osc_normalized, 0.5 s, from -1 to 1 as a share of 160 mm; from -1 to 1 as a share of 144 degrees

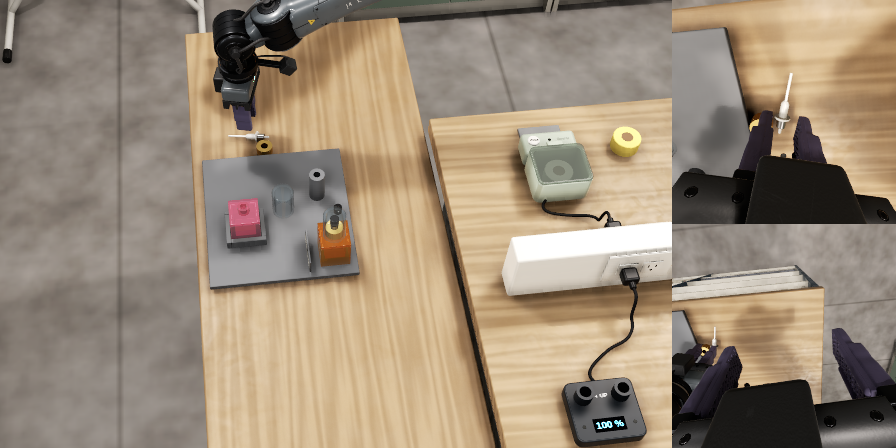R 463 17 260, 0 0 -100, 0 -100 0, 94. L 374 226 65, -4 1 -100, -36 -93 0, 24. Base. Camera 491 1451 1474, -13 -56 -82, -98 21 1

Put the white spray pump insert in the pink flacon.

[0.000, 0.000, 0.000, 0.000, 0.000, 0.000, -1.00, 0.014, -0.007, -0.207, 0.000, 0.000, 0.000, 0.48, 0.000, 0.000, 0.000]
